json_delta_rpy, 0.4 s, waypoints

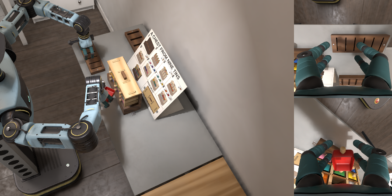R 447 -94 133, 15 10 -98, -63 78 -1, 44, tips 19 -30 131, 19 30 131, -19 34 132, -19 -35 131. L 473 229 151, 0 0 -100, 0 100 0, 59, tips 19 38 131, 19 -38 131, -19 -38 131, -19 38 131. Base. Camera 282 -779 1352, 27 43 -86, 91 -41 8

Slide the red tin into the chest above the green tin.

{"right": {"position": {"x": -2.9, "y": 51.8, "z": 29.8}, "rotation": {"roll": 1.5, "pitch": -0.6, "yaw": -28.7}, "thumb": {"thumb_x": 0.0, "thumb_y": 0.2, "thumb_z": -0.2}, "index": {"index_x": 0.0, "index_y": 0.3, "index_z": 0.1}, "middle": {"middle_x": 0.0, "middle_y": -26.0, "middle_z": -7.0}, "ring": {"ring_x": 0.0, "ring_y": 27.0, "ring_z": -6.0}}, "left": {"position": {"x": -0.1, "y": 0.2, "z": 0.0}, "thumb": {"thumb_x": 0.0, "thumb_y": -0.2, "thumb_z": 0.0}, "index": {"index_x": 0.0, "index_y": -0.4, "index_z": 0.0}, "middle": {"middle_x": 0.0, "middle_y": -0.4, "middle_z": 0.0}}}
